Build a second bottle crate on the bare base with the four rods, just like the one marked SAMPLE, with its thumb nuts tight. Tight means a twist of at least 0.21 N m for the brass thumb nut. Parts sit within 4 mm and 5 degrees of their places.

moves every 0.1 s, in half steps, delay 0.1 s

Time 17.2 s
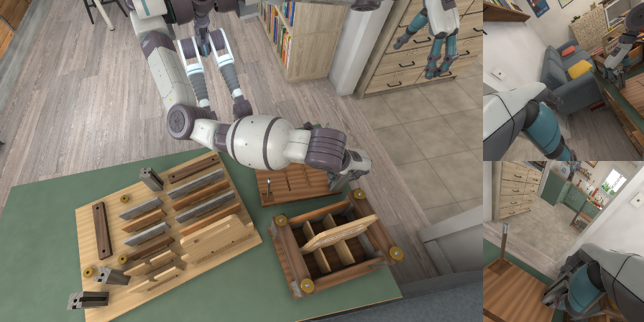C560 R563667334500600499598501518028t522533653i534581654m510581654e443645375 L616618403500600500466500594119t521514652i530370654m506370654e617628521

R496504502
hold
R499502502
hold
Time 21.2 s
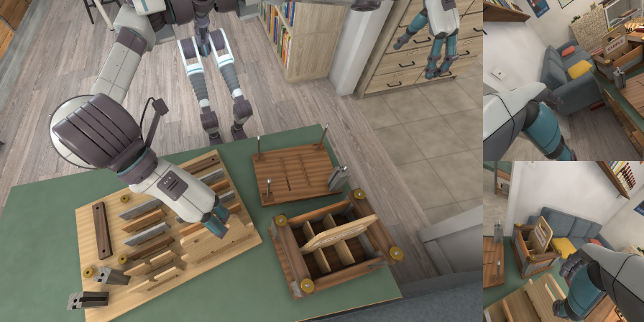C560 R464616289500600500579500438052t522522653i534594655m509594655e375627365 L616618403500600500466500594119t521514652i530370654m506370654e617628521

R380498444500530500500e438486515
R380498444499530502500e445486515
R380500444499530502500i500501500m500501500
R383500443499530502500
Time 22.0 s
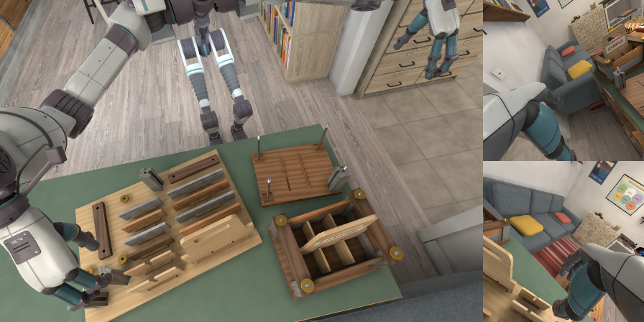C560 R412615265500600501544501410053t522521653i534595655m509595655e354622371 L616618403500600500466500594119t521514652i530370654m506370654e617628521

R386506445497530501500
R396522452497526501500
R416546461499522502500
R443568471498514503500
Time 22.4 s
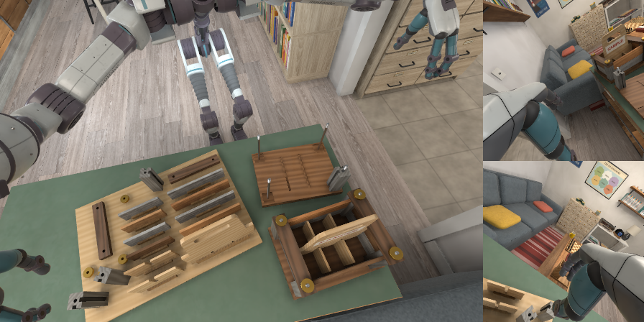C560 R387618254501600501524501403053t522521653i534595655m509595655e349618372 L616618403500600500466500594119t521514652i530370654m506370654e617628521

R468578484498508503500
R488580493
R498576499
R502574501
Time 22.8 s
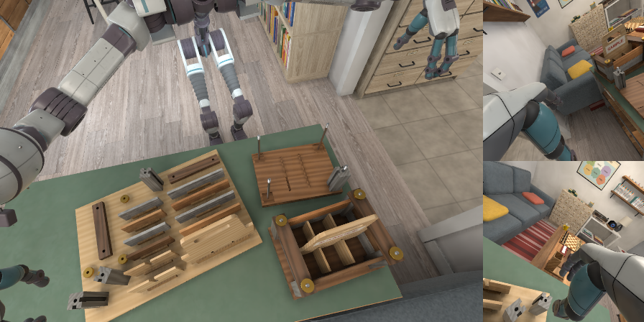C560 R378633249500600501516501401053t522521653i534595655m509595655e346624375 L616618403500600500466500594119t521514652i530370654m506370654e617628521

R502574501e484532516
R500566500
R500554500
R500534500
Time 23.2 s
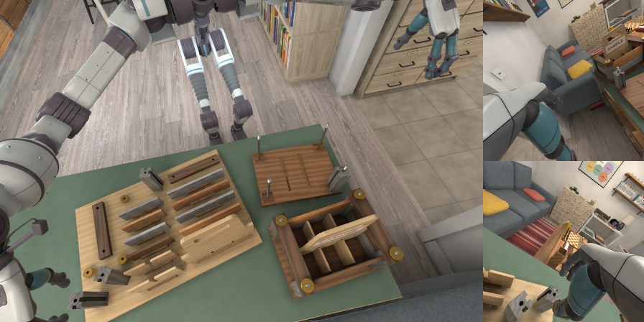C560 R378649249499600501517501401053t522521653i534595655m509595655e343632378 L616618403500600500466500594119t521514652i530370654m506370654e617628521

R500514500
hold
hold
Re495494501
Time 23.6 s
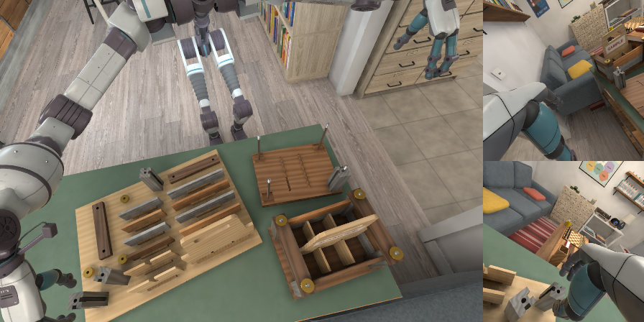C560 R378653249499600501517501401053t522521653i534595655m509595655e343634378 L616618403500600500466500594119t521514652i530370654m506370654e617628521

Re484478504
R500498500e478468506
Re478464506
Re478462506
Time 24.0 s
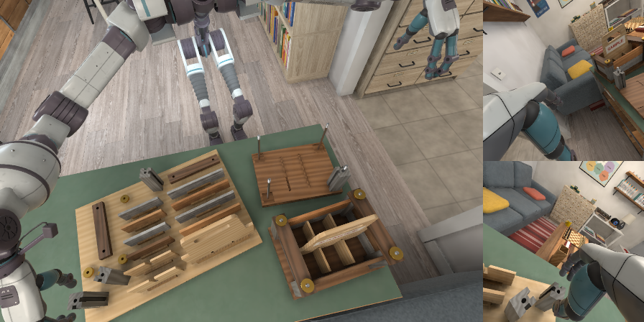C560 R378653249499600501517501401053t522521653i534595655m509595655e340630379 L616618403500600500466500594119t521514652i530370654m506370654e617628521

Re480462507
Re483464506
Re485464505
Re485462505
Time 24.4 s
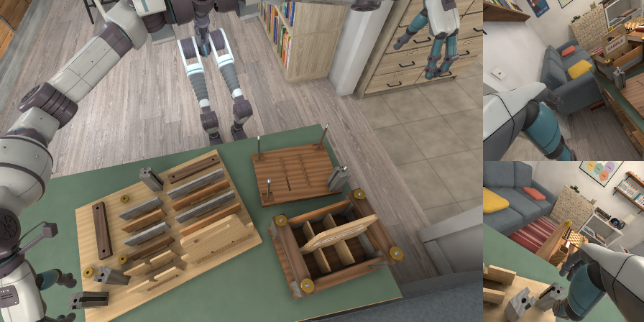C560 R378653249499600501517501401053t522521653i534595655m509595655e336622380 L616618403500600500466500594119t521514652i530370654m506370654e617628521

Re488464505
Re490466506
Re491462504
Re493464505
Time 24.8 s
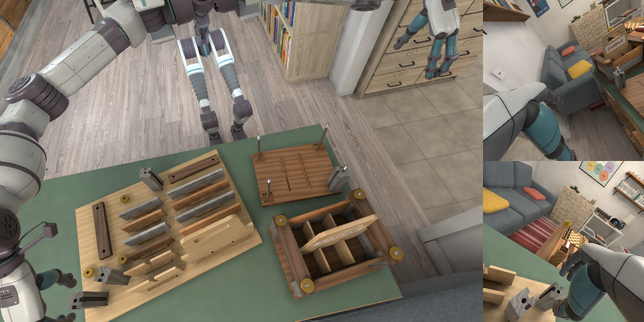C560 R378653249499600501517501401053t522521653i534595655m509595655e334614381 L616618403500600500466500594119t521514652i530370654m506370654e617628521

Re495466504
Re495462504
Re497464501
Re499464502
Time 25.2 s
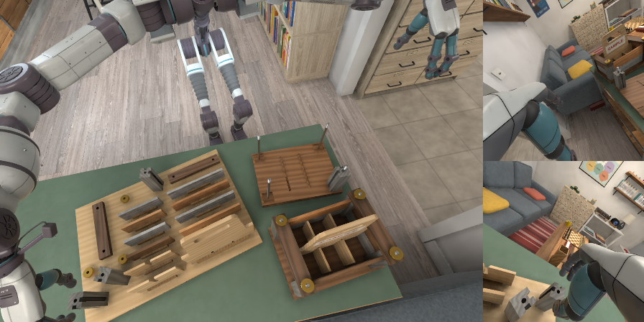C560 R378653249499600501517501401053t522521653i534595655m509595655e333605381 L616618403500600500466500594119t521514652i530370654m506370654e617628521

Re500462504
Re502460504
R497500501 Le500500500
Re500492500
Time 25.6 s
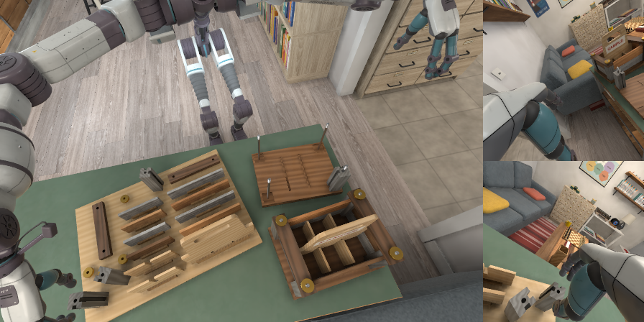C560 R378653250499600501517501401053t522521653i534595655m509595655e333597382 L616618403500600501466499594119t521514652i530370654m506370654e617628521

hold
hold
hold
hold
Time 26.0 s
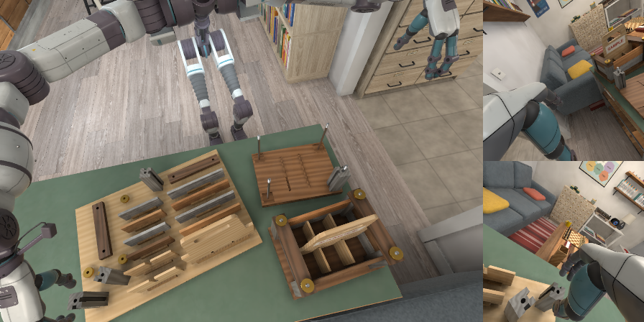C560 R378653249500600501517501401053t522521653i534595655m509595655e333596382 L616618403500600500466500594119t521514652i530370654m506370654e618629520

R500506500498500499500
R498516499
R498532499
R500544500
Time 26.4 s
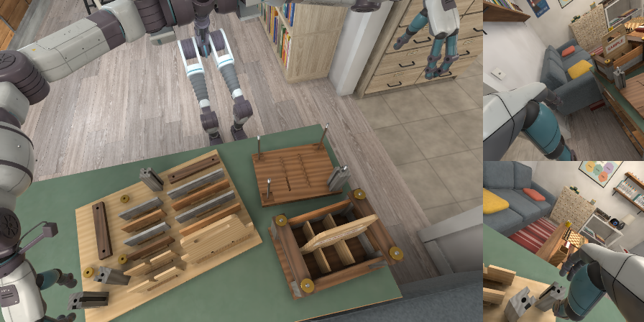C560 R378654249500600500517500401053t522521653i534595655m509595655e332597382 L616618403500600500466500594119t521514652i530370654m506370654e618629520

R500552500
R500552500t500502500i500498500m500498500
R500548500t500505500i500495500m500495500e501514498
R500540500i500495500e501510498
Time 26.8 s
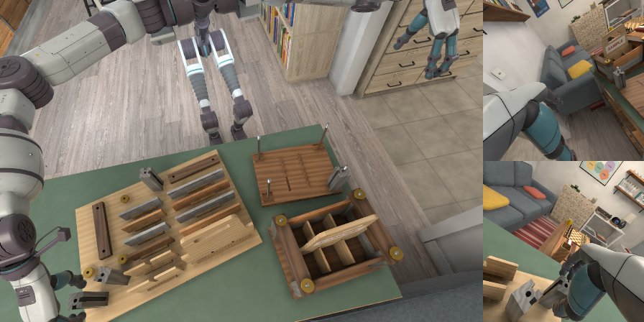C560 R378665249500600500517500401053t522522653i534595655m509595655e332602381 L616618403500600500466500594119t521514652i530370654m506370654e618629520

R500524500t500504500i500495500m500495500e501508498
Rt500504500i500495500m500495500e499504502
R500498500i500495500m500495500
Rt500504500i500494500m500495500
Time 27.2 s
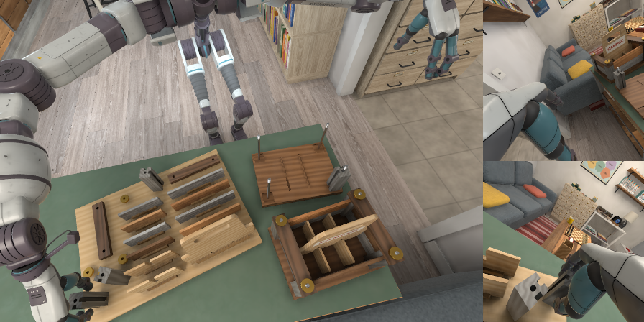C560 R378670249500600500517500401041t522527653i534588655m509589655e333603381 L616618403500600500466500594119t521514652i530370654m506370654e618629520

Rt500504500i500494500m500495500
R500496500t500504500i500494500m500495500
R500476500t499500500i500499500m500499500
R500452500t501513497i499494498m500495498
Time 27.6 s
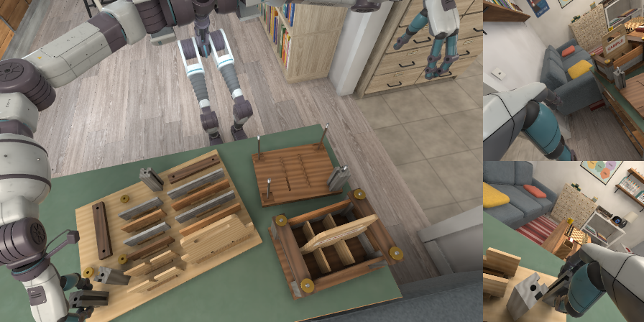C560 R378670249500600500517500401033t522529654i534583655m509583655e332603381 L616618403500600500466500594119t521514652i530370654m506370654e618629520

R500440500t502527492i498488496m500489495
R500446500t504536488i498483494m499484493e501476503
R500466500t503534489
Rt503534489i498482495m499483494
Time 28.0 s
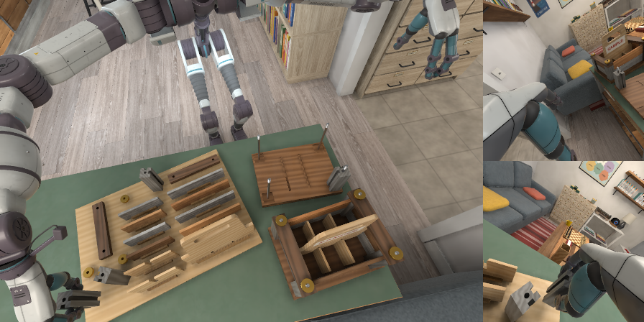C560 R378659249500600500517500401030t522532653i533582655m509583654e332599382 L616618403500600500466500594119t521514652i530370654m506370654e618629520

hold
hold
R500470500
R500434500
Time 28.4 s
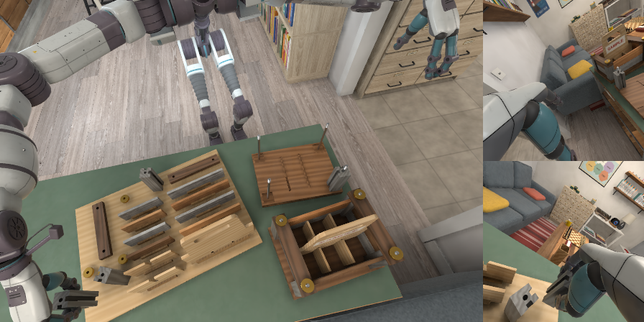C560 R378658249500600500517500401030t521532653i534581655m509582654e332598382 L616618403500600500466500594119t521514652i530370654m506370654e618629520

R500398500
R502380501e512454500
R502368501e516444500
R508366502e523446497
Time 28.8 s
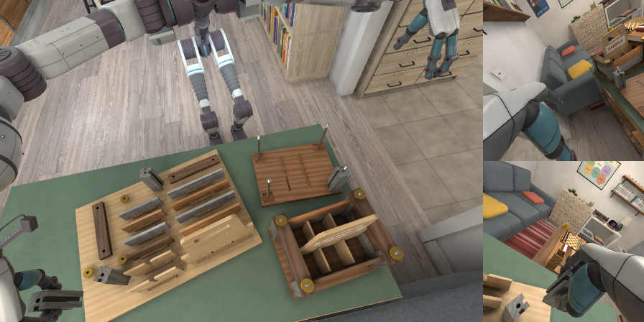C560 R378639249500600500517500401030t521532653i534581655m509582655e333592382 L616618403500600500466500594119t521514652i530370654m506370654e618629520

R524374514500492500500e519452499
R545384526500484500500
R571404541502476501500
R590426552502468501500t504535488m499484493
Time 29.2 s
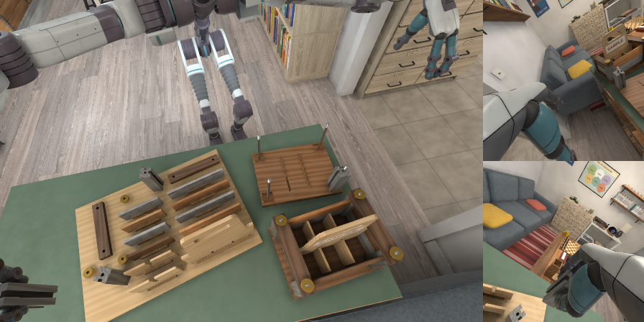C560 R383611252501600499522499403030t521532653i534581655m509582655e337581382 L616618403500600500466500594119t521514652i530370654m506370654e618630520

R604448560502464501500e510478499
R611462564503462499500e509482501
R614474566503460499500e511492497
R616486567503460499500e517496491
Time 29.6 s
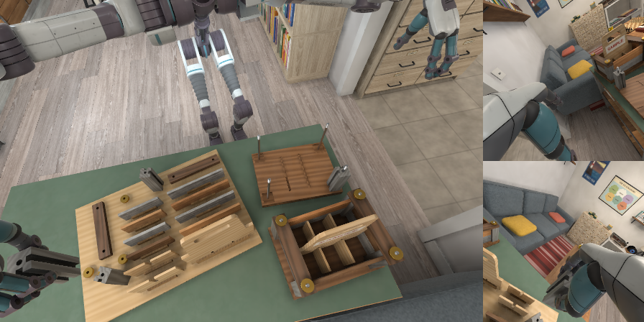C560 R404598265500600500547500412030t521532653i534581655m509582654e339577382 L616618403500600500466500594119t521514652i530370654m506370654e618629520

R616494567503458499500e520500489
R616498567503458499500e523502488
R618504568503460499500e531500483
R618506568504460498500e533504482
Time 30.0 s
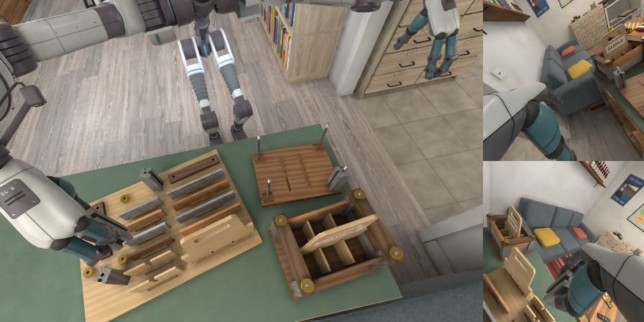C560 R429596280499600500571501430030t521532653i534581655m509582654e343576380 L616618403500600501466500594119t521514652i530370654m506370654e618629520

R616510567503460499500e540504479
R612512565503460499500e545502478
R608514565503462499500e549506475
R605518563503464499500e548512477
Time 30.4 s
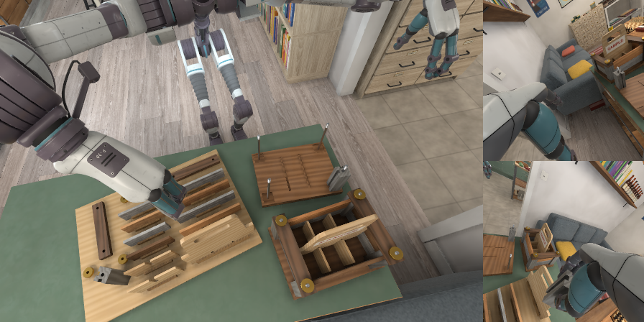C560 R454597294498600500589502454030t521532653i534581655m509582654e351576376 L616618403500600501466500594119t521514652i530370654m506370654e618629520

R600522558501464498500e553508476
R597524556501466498500e555508477
R593526554503468499500e553514480
R587530553503470499500e556514479
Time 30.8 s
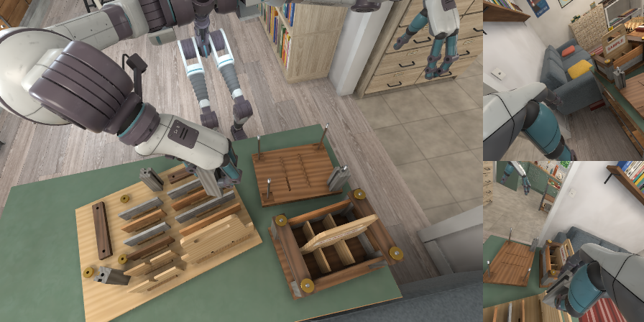C560 R476601307498600500598502479030t521532653i534581655m509582654e362577371 L616618403500600501466500594119t521514652i530370654m506370654e618629520

R580536546501472498500t505534488e550520481
R574540543501474498500e549520482
R565546540500476500500e546520485
R556552535500480500500e538524487
